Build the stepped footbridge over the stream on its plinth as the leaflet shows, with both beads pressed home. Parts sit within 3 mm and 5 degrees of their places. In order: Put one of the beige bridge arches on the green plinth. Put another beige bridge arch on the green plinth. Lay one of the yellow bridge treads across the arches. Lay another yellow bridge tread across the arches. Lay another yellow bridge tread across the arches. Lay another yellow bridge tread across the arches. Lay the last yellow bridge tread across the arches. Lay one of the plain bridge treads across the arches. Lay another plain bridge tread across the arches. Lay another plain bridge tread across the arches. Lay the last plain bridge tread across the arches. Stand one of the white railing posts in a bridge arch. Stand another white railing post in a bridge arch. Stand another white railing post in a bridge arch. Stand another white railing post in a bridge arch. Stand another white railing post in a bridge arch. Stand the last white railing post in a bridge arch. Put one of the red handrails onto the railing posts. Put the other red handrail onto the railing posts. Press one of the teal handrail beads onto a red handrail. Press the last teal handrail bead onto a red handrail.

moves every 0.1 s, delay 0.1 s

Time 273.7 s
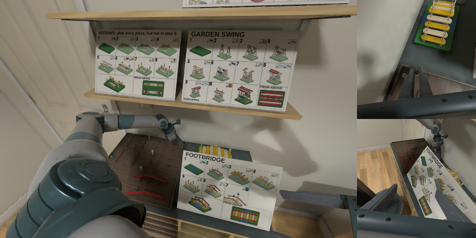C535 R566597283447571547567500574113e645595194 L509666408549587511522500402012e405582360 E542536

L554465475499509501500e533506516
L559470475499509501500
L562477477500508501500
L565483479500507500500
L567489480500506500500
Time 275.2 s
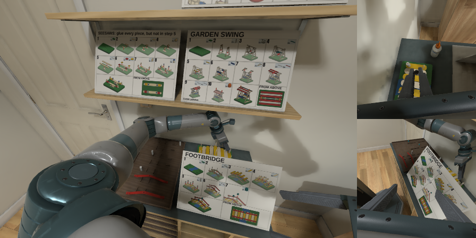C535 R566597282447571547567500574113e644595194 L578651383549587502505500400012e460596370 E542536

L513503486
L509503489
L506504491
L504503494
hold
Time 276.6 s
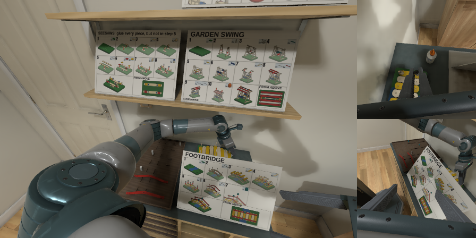C535 R566597282447571547567500574113e644595194 L584653377550587502505500400012e466599369 E542536

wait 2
L499500499
L499501500
hold
L499501500
L499501499
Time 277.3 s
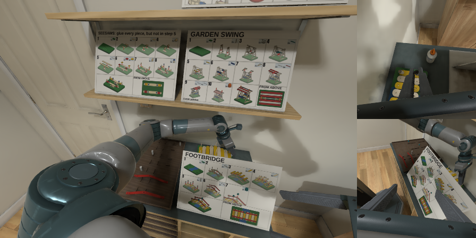C535 R566597282447571547567500574113e644595194 L584654378550587502505500400012e466599368 E542536

L499501499
L499501499
L499501499
L499502499
L499502499
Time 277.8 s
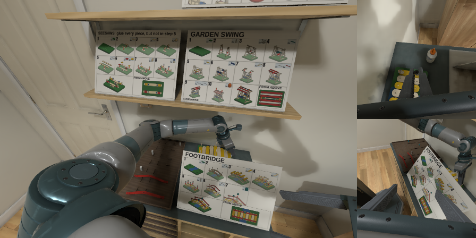C535 R566597282447571547567500574113e644595194 L584655378550587502505500400012e466599368 E542536

hold
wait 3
L500499500
hold
L500500500
hold
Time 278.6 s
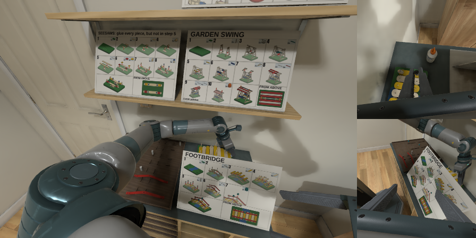C535 R566597282447571547567500574113e644595194 L584655378550587502505500400012e466600368 E542536

L499501499
L499501499
hold
hold
hold
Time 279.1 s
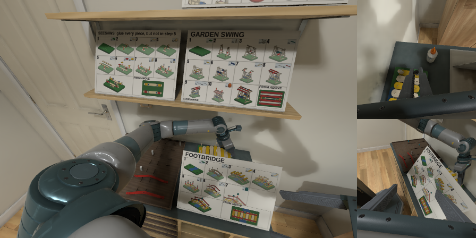C535 R566597282447571547567500574113e644595194 L584656378550587502505500400012e466600368 E542536

L499500499
L499502499
L499504499
L500506500
L500508500
L500510500
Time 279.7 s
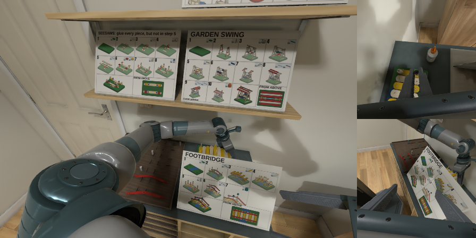C535 R566597282447571547567500574113e644595194 L584658378550587502505500400012e466601368 E542536

L500511499
L500511499
L499511499
L499511499
L499510499
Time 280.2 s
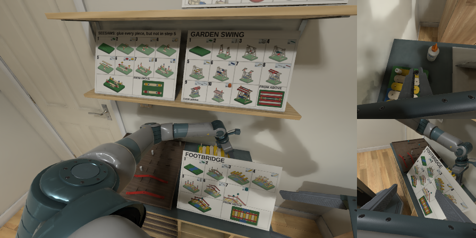C535 R566597282447571547567500574113e644595194 L584663378550587502505500400012e466603366 E542536

L500508499
L500505500
L499503499
L499501499
hold
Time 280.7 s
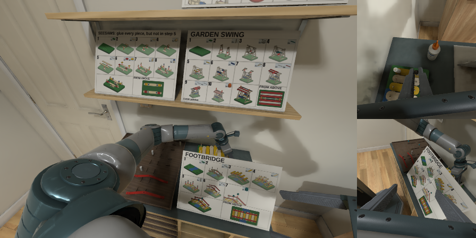C535 R566597282447571547567500574113e644595194 L584666378550587502505500400012e466604366 E542536

hold
L499499499500500500513
L499500500
hold
hold
hold
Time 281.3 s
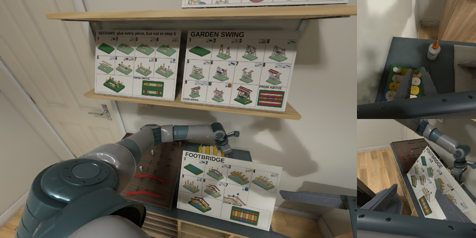C535 R566597282447571547567500574113e644595194 L584666378550587502505500400025e466604366 E542536

hold
L499497499
L499490499
L498480500
L495468503e498483509
L490461507
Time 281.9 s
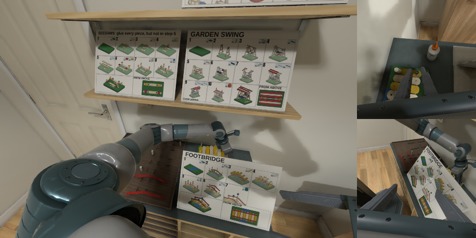C535 R566597282447571547567500574113e644595194 L584661378550587502505500400025e466602367 E542536

L485461510
L482468511
L486479508
hold
hold
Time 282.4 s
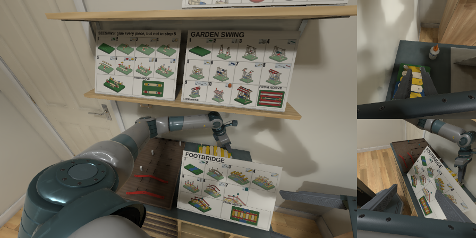C535 R566597282447571547567500574113e645595194 L579650382550587503505500400025e461596370 E542536

hold
hold
hold
L492497504
L484496509500499500500
L471495515500498500500
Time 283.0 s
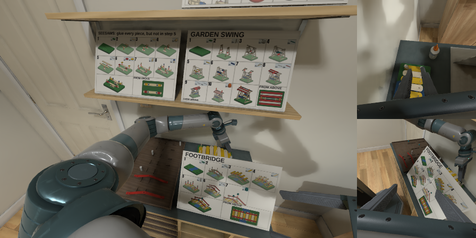C535 R566597282447571547567500574113e644595194 L578650382550587502505500400025e460596370 E542536

L460496519500495500500
L450497523500492500500
L444498524500489500500
L440501525500487500500
L438503525500485500500
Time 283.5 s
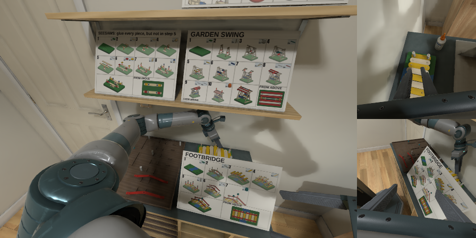C535 R566597282447571547567500574113e644595194 L563649390549587506513500401025e446593371 E542536

L438508524500483500500
L439511524500481500500
L441514525500481500500
L442515527500480500500
L443517527500480500500
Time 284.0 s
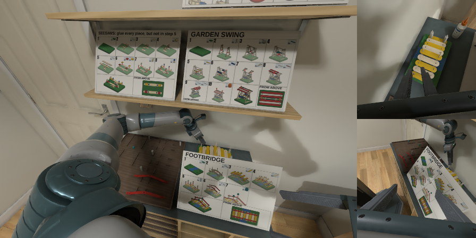C535 R566597283447571547567500574113e645595194 L539652401547587518536500407025e425590367 E542536

L443517527500480500500e467489489
L446517526501483500500
L449518524501486500500
L457517520500491500500
L465515516500495500500
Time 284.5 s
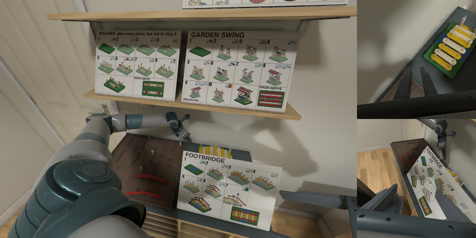C535 R566598283447571547567500574113e645596194 L517660412541587529558500418025e411586363 E542536

L474512512
L480510508
L485507506
L488505504
L493502502
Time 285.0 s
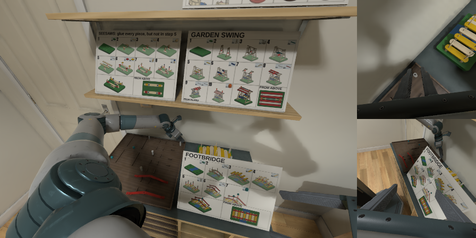C535 R566598283447571547567500574113e645596194 L505666418540587531561500421025e405584360 E542536

hold
hold
L500499499
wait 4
L501498498
hold
hold
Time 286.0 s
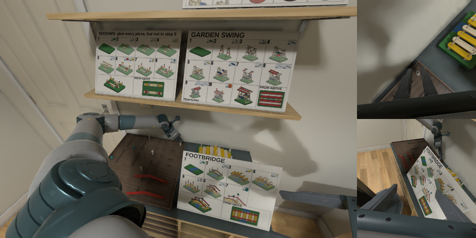C535 R566598283447571547567500574113e645596194 L504666418540587531561500421025e405584360 E542536

hold
L502506498
L503513498
L503518498500500501500
L501518499
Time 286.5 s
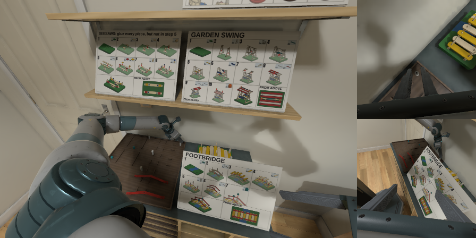C535 R566598283447571547567500574113e645596194 L505669418540587530561500421025e406585360 E542536

L501514499
L501512499
L500508499
L500506499
L500503499
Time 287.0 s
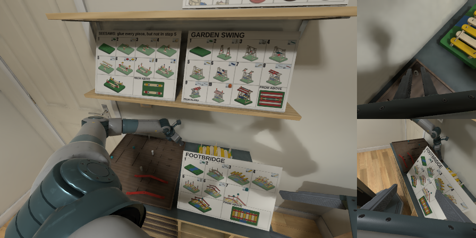C535 R566598283447571547567500574113e645596194 L505675418539587530561500421025e408588360 E542536

hold
hold
hold
L499499499
L499499499500500500496
L499498500
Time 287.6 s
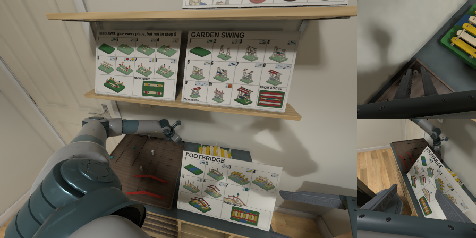C535 R566598283447571547567500574113e645596194 L505676418539587531561500421023e408589360 E542536

L499498500500500500496
hold
L500499499500500500496
hold
L500499498500500500497
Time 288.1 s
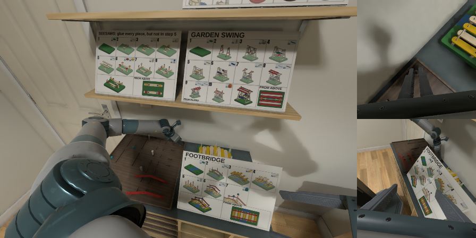C535 R566598283447571547567500574113e645596194 L505676419539587530561500421013e408589360 E542536

hold
L500498499500500500497
L500498499
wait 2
L500490498
L501480498
L504468497
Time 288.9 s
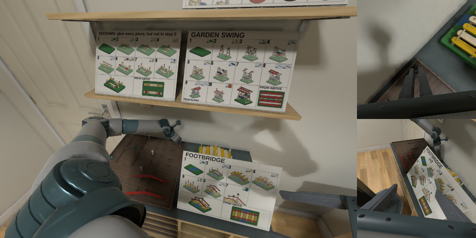C535 R566598283447571547567500574113e645596194 L505675418539587530561500421012e408589360 E542536

L511460494501501500500
L524459489500503500500
L536463483500505500500e517497511
L546467479500506500500
L550471477500507500500
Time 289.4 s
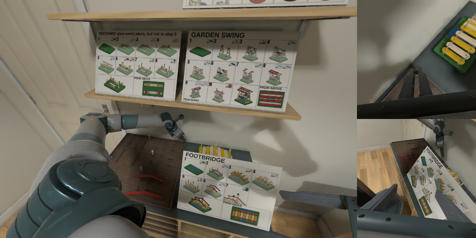C535 R566598283447571547567500574113e645596194 L511661416540587530560500420012e409585362 E542536

L552472476500507500500
L554474476500507500500
L556477478500507500500
L559481481500508500500
L560484483500507500500
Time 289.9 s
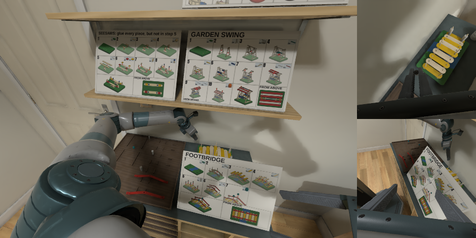C535 R566598283447571547567500574113e645595194 L534650406542587525551500414012e425589368 E542536

L559486484500507500500
L553490486
L545493488500503500500
L535496491
L527498494
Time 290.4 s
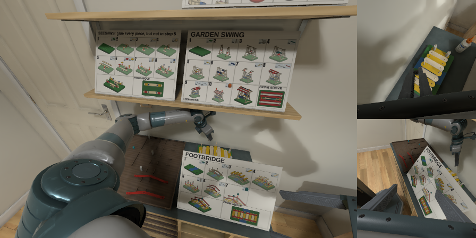C535 R566598283447571547567500574113e644595194 L554646401544587522544500410012e441592370 E542536

L521498495
L516499495
L512499496
L510499497
hold
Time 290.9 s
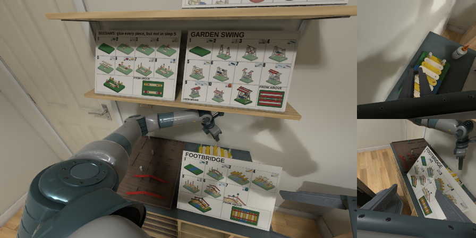C535 R566598282447571547567500574113e644595194 L563646399544587521544500410012e450594371 E542536

hold
hold
hold
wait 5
L499501500
L498502500
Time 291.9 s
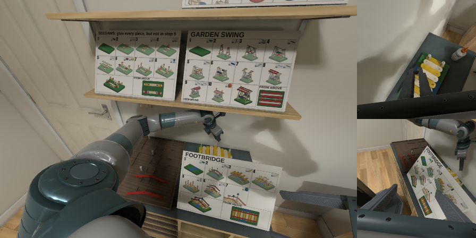C535 R566598282447571547567500574113e644595194 L565646399544587522544500410012e451594371 E542536

L498503500
hold
L499501499
hold
hold
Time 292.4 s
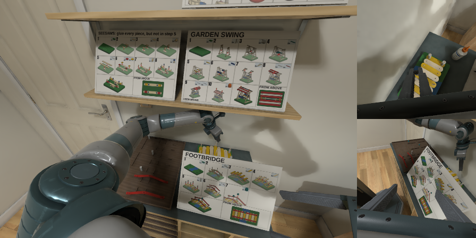C535 R566598282447571547567500574113e644595194 L565647399544587522544500410012e451595370 E542536

hold
L499500499
hold
L499501499
L499501499
L499502499
L499502499
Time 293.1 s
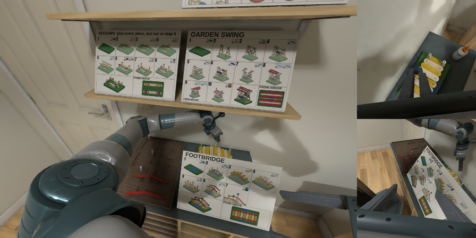C535 R566598282447571547567500574113e644595194 L564648399544587522544500410012e451595370 E542536

L499502499
L500502499
hold
hold
hold
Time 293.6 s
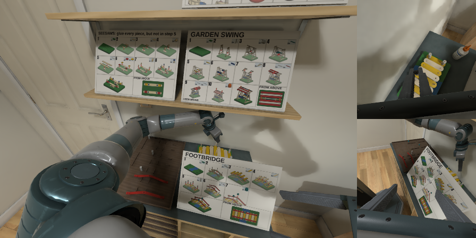C535 R566598282447571547567500574113e644595194 L564649399544587522544500410012e451596370 E542536

L499500499
L499502499
L500505499e502499501
L500507499
L500508499
L499510499
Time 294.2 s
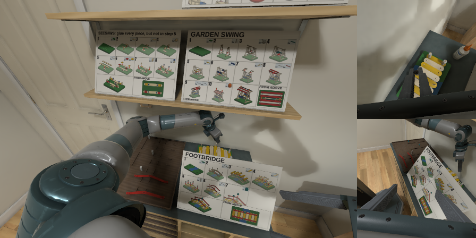C535 R566597282447571547567500574113e645595194 L565651399544587522544500410012e451596370 E542536

L499511499
L500512499
L500512499
L500511499
L500509499
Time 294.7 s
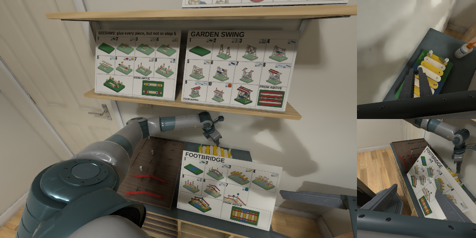C535 R566597282447571547567500574113e645595194 L565655399544587521544500410012e451597369 E542536

L499507500
L499505500
hold
L499501499
hold
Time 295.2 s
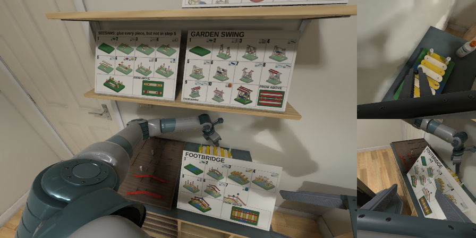C535 R566597282447571547567500574113e644595194 L565658399544587522544500410012e451599369 E542536

hold
hold
hold
L499499499500500500513
hold
hold
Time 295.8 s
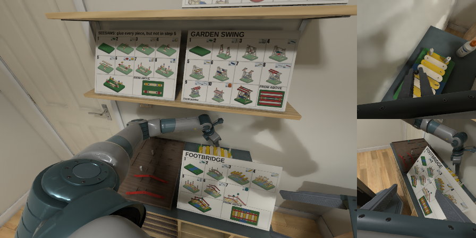C535 R566597282447571547567500574113e644595194 L564658399544587522544500410025e451599369 E542536

hold
L500499499
hold
L500497499
L499490499
L498481499
L493471497
L488469494
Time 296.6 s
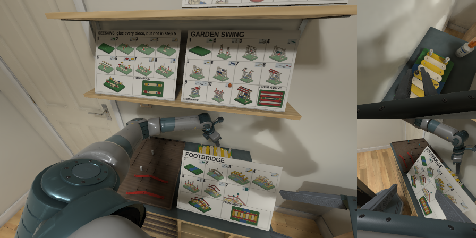C535 R566597282447571547567500574113e644595194 L564655399544587522544500410025e451598369 E542536

L481476490
L478486488
L483495490
hold
hold
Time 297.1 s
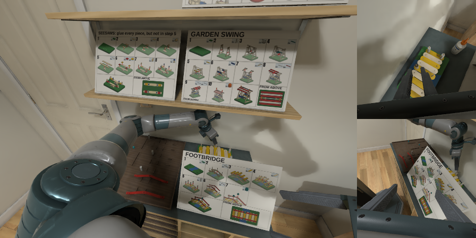C535 R566597283447571547567500574113e645595194 L558648396544587522544500410025e444594370 E542536

hold
hold
L490500499500501500500
L479501500500503500500
L464504500500504500500
